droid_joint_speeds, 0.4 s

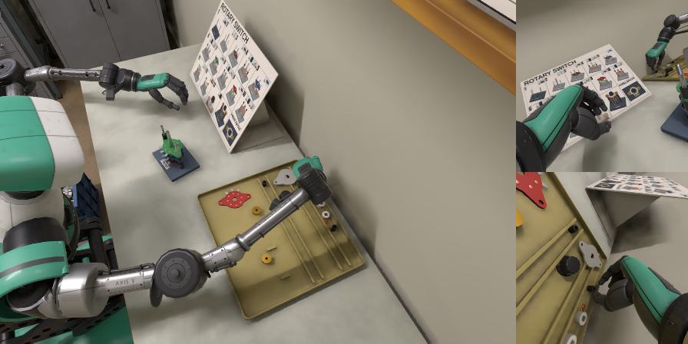R joints 119 26 -72 37 107 -72 -85, 806 -204 39, 45 -4 -89, 9 100 0, 7, tips 15 31 124, 15 63 125, 6 43 74, -10 40 66, -21 39 59. L joints 112 97 -78 134 75 -20 35, 569 224 78, 50 -43 -75, -75 22 -63, 20, tips 15 -30 124, 21 -64 125, 4 -65 125, -12 -65 122, -27 -67 109. Torso joints 51. Base. Camera 432 -577 806, 27 51 -82, 89 -45 2

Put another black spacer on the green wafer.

[-0.07, 0.02, 0.02, 0.03, -0.01, 0.04, -0.03, 0.93, 0.000, 0.000, 0.000, 0.000, 0.000, 0.000, 0.000, 0.000, 0.000, 0.000, 0.000, 0.000, 0.000, 0.000, 0.000, 0.00, 0.00, 0.00, 0.00, 0.00, 0.00, 0.00, 0.79, 0.000, 0.000, 0.000, 0.000, 0.000, 0.000, 0.000, 0.000, 0.000, 0.000, 0.000, 0.000, 0.000, 0.000, 0.000, 0.000, 0.000, 0.000, 0.000]
